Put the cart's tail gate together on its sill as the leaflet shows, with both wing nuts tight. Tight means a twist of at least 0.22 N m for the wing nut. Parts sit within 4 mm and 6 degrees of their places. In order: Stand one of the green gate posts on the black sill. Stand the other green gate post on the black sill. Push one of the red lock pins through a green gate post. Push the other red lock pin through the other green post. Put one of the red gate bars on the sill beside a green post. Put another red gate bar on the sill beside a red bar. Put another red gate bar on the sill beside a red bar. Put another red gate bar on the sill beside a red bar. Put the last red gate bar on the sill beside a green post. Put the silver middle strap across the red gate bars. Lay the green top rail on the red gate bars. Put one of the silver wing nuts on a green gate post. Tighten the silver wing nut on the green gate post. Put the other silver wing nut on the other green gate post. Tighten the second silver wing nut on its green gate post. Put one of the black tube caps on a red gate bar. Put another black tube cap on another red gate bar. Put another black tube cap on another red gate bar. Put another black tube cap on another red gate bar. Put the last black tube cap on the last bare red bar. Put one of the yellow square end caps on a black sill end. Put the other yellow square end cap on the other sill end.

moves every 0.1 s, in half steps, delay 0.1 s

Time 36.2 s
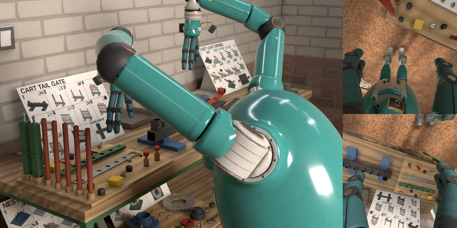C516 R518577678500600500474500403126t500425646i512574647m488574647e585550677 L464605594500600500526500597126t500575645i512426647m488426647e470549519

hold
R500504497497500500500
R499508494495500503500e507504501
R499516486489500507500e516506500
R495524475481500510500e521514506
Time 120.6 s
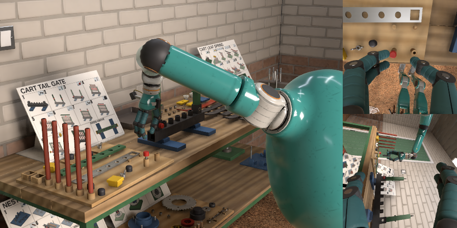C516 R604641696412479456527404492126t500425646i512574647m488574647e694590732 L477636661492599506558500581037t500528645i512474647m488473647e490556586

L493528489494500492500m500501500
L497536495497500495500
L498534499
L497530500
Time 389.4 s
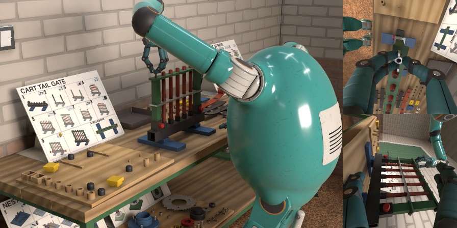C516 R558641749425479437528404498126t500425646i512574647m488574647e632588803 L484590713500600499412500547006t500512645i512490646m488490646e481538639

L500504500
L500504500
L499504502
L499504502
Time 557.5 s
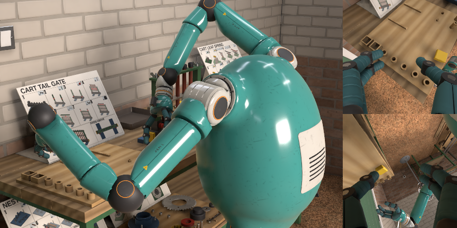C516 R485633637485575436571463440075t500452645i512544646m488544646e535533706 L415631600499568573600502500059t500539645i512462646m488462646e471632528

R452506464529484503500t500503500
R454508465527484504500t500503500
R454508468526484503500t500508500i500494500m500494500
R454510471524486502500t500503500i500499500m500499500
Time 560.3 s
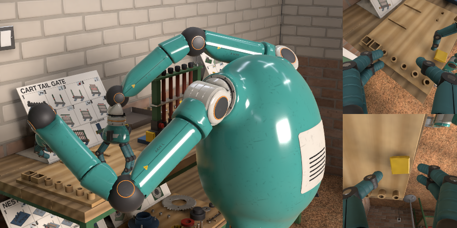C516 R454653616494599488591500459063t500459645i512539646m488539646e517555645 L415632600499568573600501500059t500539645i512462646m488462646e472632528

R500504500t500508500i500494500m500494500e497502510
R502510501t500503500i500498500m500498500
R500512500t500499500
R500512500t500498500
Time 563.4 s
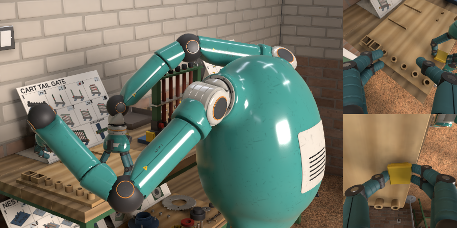C516 R454660617495599487591500459035t500474645i512526646m488526646e514561651 L415631600499568573600502500059t500539645i512462646m488462646e471632528

Rm500485496
hold
hold
R500496500e499500507
R500492500
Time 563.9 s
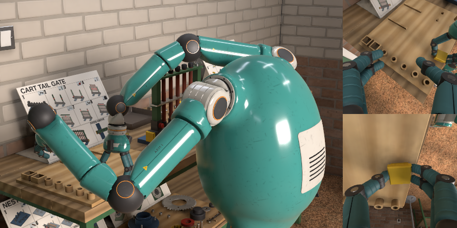C516 R454660617495599487591500459034t500474645i512526647m488526646e514561651 L415631600499568573600502500059t500539645i512462646m488462646e471632528

R500488500e500494510
R500486500
R502480501500502500500e503484513
R506476502499504502500
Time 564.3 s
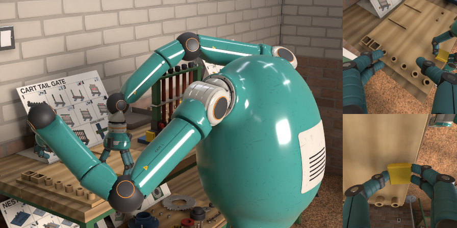C516 R454658617495599487591500459034t500474645i512526647m488526646e513560653 L415632600499568573600501500059t500539645i512462646m488462646e471632528

R512472504494510501500e505468525
R519468508493514499500
R526466513490518500500
R531466515487520500500
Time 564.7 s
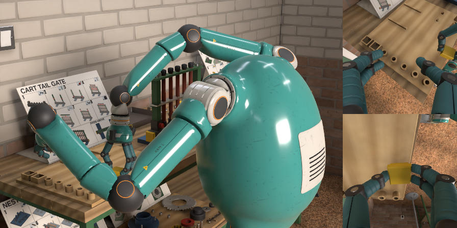C516 R457652618493599484588499453034t500474645i512526647m488526646e515552657 L415631600499568573600502500059t500539645i512462646m488462646e471632528

R537466517487524500500
R540470520486526501500
R541476523486526501500
R538480526484528500500
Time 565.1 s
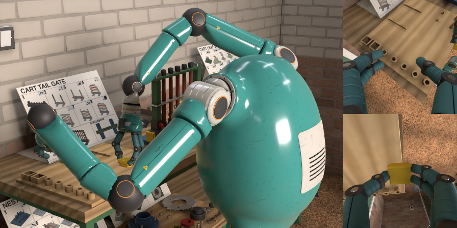C516 R464645621489596476579494439034t500474645i512526647m488526646e520540664 L415631600499568573600502500059t500539645i512462646m488462646e471632528

R537484527484528500500
R537490530484528500500
R539492532484530500500
R539492532484528500500
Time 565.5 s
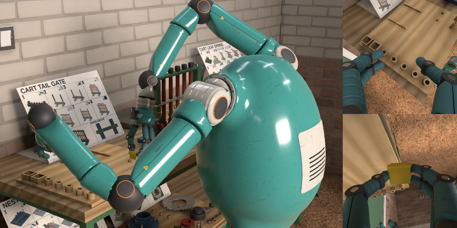C516 R473641627482593468564487424034t500474645i512526647m488526646e525531673 L415631600499568573600502500059t500539645i512462646m488462646e471632528

R534492528487524500500
R528494523490522500500
R520496514492516501500
R514496509494510501500
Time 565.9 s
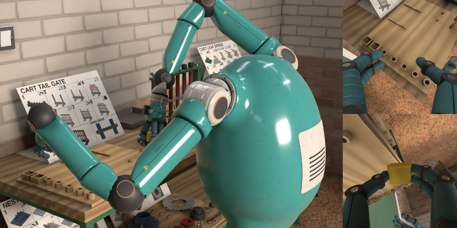C516 R480639633475590463548479415034t500474645i512526647m488526646e530527682 L415631600499568573600502500059t500539645i512462646m488462646e471632528

R507498503
hold
hold
hold
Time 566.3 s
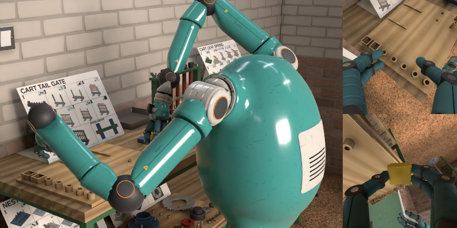C516 R482639634473589462545477414034t500474645i512526647m488526646e531526684 L415631600499568573600502500059t500539645i512462646m488462646e471632528

B500499500
B500495500
B501490500
B501485500
B501481500
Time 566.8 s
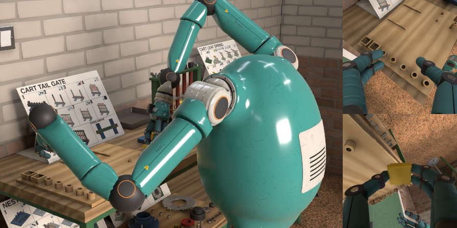C516 R483639635473589463545477414034t500474645i512526647m488526646e532526685 L416632601499568573600501500059t500539645i512462646m488462646e473632530

B501477500
B501473500
B501470499
B502468499
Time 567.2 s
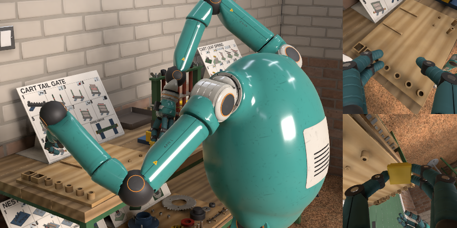C516 R488639643473589462545477414034t500474645i512526647m488526646e537526694 L422631610499568573600501500059t500539645i512462646m488462646e478632538

B502465500
B502464500
B502463500
B502464499
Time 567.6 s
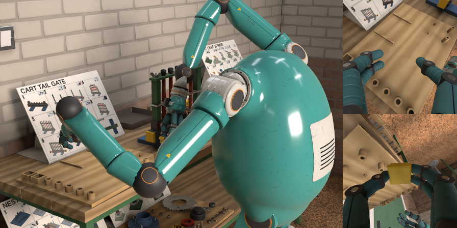C516 R496639656473589462545477414034t500474645i512526647m488526646e546526706 L430631623499568573600501500059t500539645i512462646m488462646e486632551

B502464499
B502466500
B501468500
B501470500
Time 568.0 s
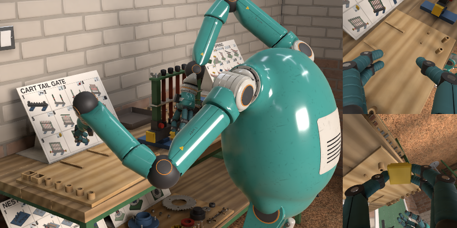C516 R505639670473589462545477413034t500474645i512526647m488526646e555526719 L439631636499568573600502500059t500539645i512462646m488462646e495632564

B501473500
B501477500
B501481500
B501486500
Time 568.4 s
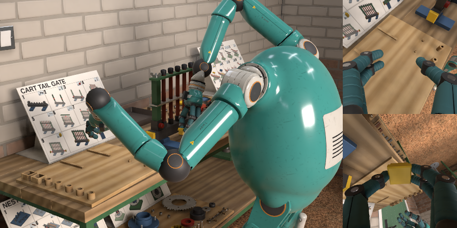C516 R512639680473589462545477413034t500474645i512526647m488526646e561526729 L446631646499568573600502500059t500539645i512462646m488462646e502632574

B501491500
hold
hold
hold
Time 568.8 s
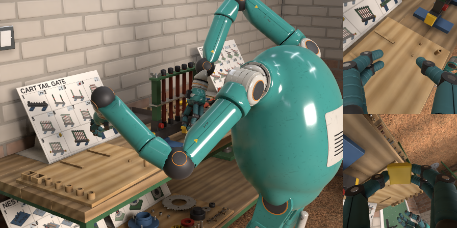C516 R515639683473588462545477413034t500474645i512526647m488526646e564526733 L448631650499568573600502500059t500539645i512462646m488462646e504632578

hold
hold
R515496520489510501500
R528494536476518504500
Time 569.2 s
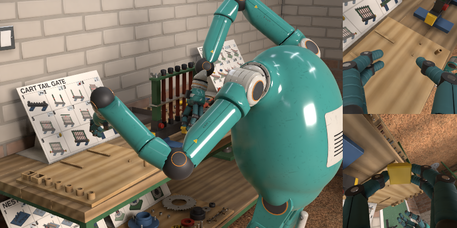C516 R514639683473589462545477413034t500474645i512526647m488526646e564526733 L448631649499568573600502500059t500539645i512462646m488462646e504632577

R530496542472522503500
R529498544470522502500
R529498544470522499500
R530498545470522496500
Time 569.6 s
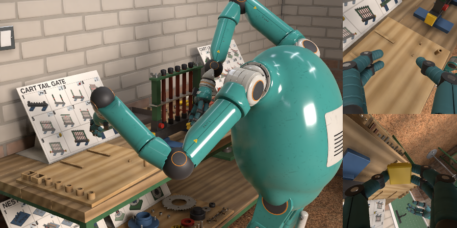C516 R520638691464579451532461414034t500474645i512526647m488526646e569532756 L448631649499568573600502500059t500539645i512462646m488462646e504632578

R529498547470522496500
R531500548471522494500
R531502548469520493500
R531502548469520490500
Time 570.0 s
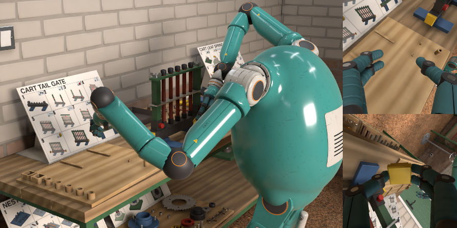C516 R527637701457568441516441421034t500474645i512526647m488526646e583545779 L448631649499568573600502500059t500539645i512462646m488462646e504632578

R535502549469520490500
R536502547469520490500
R533504548469518488500
R529504547469518485500
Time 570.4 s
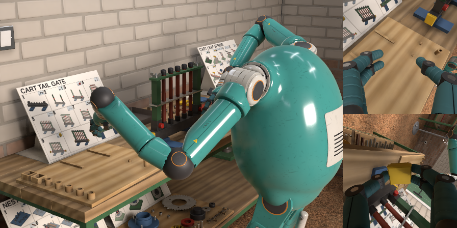C516 R534637712452557433500424435034t500474645i512525647m488526646e604561795 L448631649499568573600502500059t500539645i512462646m488462646e504632578

R531502548469518485500
R534502551469516485500
R537504556468516482500
R539508557468516482500
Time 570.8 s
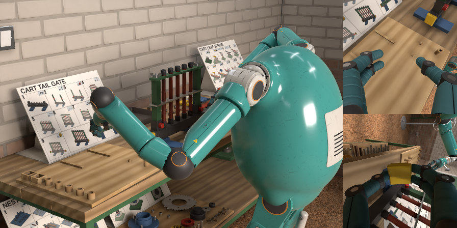C516 R541638722449546427483412456034t500474645i512525647m488526646e624571799 L448631649499568573600502500059t500539645i512462646m488462646e504632578

R536506557470514480500
R533504555470514480500
R533504555470514480500
R535506555471512479500
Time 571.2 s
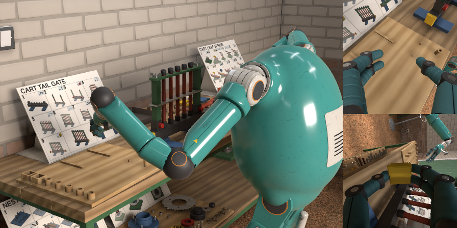C516 R549638735446537424466408480034t500474645i512525647m488526646e638574798 L448631649499568573600502500059t500539645i512462646m488462646e504632578

R535506555472510477500
R534506553471510476500i500484495
R531510551471510476500
R528514551472510477500
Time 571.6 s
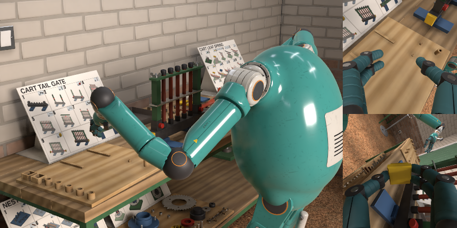C516 R556639747445529422450414504034t500474645i512525646m488526646e645573797 L448631649499568573600502500059t500539645i512462646m488462646e504632578

R525512554474510479500
R524508556473508476500
R520508558473508476500
R516510559475508477500
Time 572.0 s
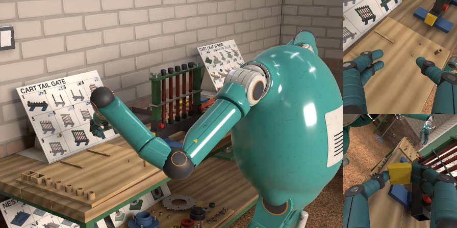C516 R562642759444522420436427525034t500474645i512525646m488526646e646575796 L448631649499568573600502500059t500539645i512462646m488462646e504632578

R511512563476506475500
R503514559476506475500
R495516553478506477500
R486516545478506477500
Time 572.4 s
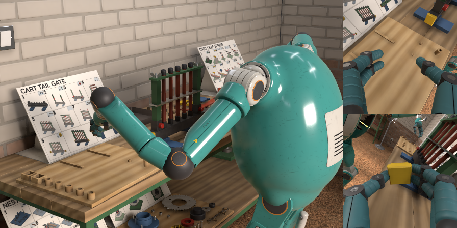C516 R565644772443517420426446540034t500474645i512525646m488526646e643578798 L448631649499568573600502500059t500539645i512462646m488462646e504632578

R474514538479506478500
R466512532479506478500
R461514532481506476500
R458516536482506478500
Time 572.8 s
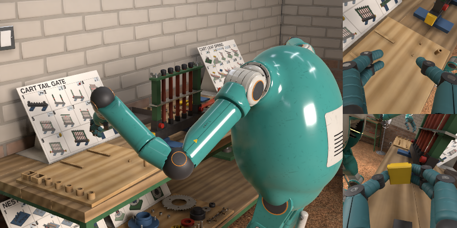C516 R560647781443514419421467551034t500474645i512525646m488526646e635583799 L448631649499568573600502500059t500539645i512462646m488462646e504632578

R458516536482504478500
R459516534482504478500
R463514527484504479500
R469512519487504481500
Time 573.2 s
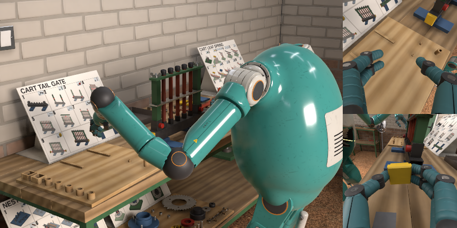C516 R551650789442513419418489556034t500474645i512525646m488526646e623590800 L448631649499568573600502500059t500539645i512462646m488462646e504632578

R475510515493504489500
R476510511498502496500
R475510503
R475510495e475508495
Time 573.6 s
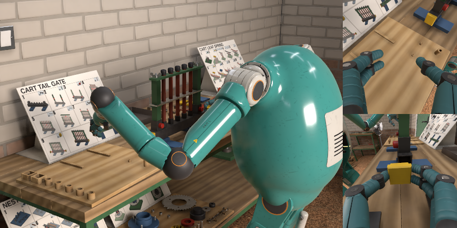C516 R545653792442513420419500558034t500474645i512525646m488526646e616595799 L448631649499568573600502500059t500539645i512462646m488462646e504632578

R476510491
R479508488
R488504493
hold
